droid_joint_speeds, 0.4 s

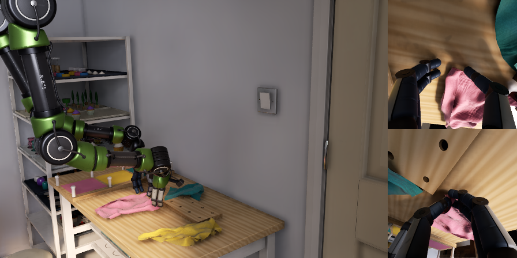R joints 4 -1 79 51 -56 117, 494 -139 808, 0 26 -96, -75 -64 -18, 0, tips 0 -4 145, 12 0 145, -12 2 147. L joints -16 14 62 -139 64 -81, 526 26 798, 0 0 -100, 13 -99 0, 44, tips 0 31 145, 12 -30 147, -12 -30 147. Torso joints 752. Base. Camera -204 -1303 1383, 59 78 -21, 80 -60 -3

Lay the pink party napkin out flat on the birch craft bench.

[0.00, 0.00, 0.00, 0.00, 0.00, 0.00, 1.00, 0.000, 0.000, 0.000, 0.000, 0.000, 0.000, 0.000, 0.000, 0.000, 0.05, -0.03, 0.05, 0.00, 0.04, -0.03, 0.65, 0.000, 0.000, 0.000, 0.000, 0.000, 0.000, 0.000, 0.000, 0.000, 0.000, 0.000, 0.000, 0.000]
